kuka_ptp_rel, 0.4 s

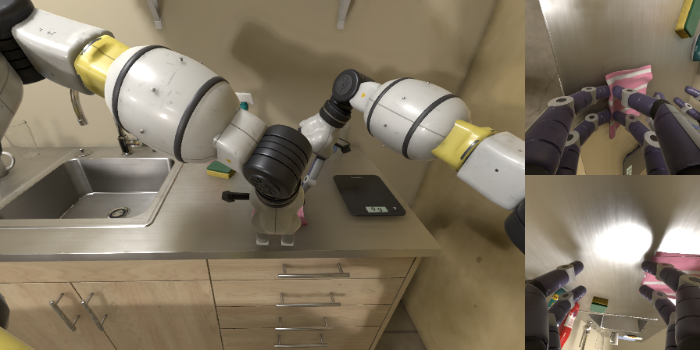R joints 95 -6 -84 42 -70 78 27, 851 216 958, -3 48 -88, -94 -30 -13, 119, tips 30 -72 235, 29 73 235, -29 72 235, -29 -72 235. L joints 125 29 -115 127 -100 78 114, 635 184 940, 51 16 -85, 81 25 53, 0, tips 30 10 234, 29 -15 234, -29 -13 234, -29 12 235. Torso joints 522. Camera 155 33 1408, 78 31 -54, 37 -93 0

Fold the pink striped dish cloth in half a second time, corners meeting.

R: PTP_REL {A1 -0.09, A2 0.32, A3 0.03, A4 -0.14, A5 0.03, A6 0.16, A7 -0.46}
R: GRIP(119.3)
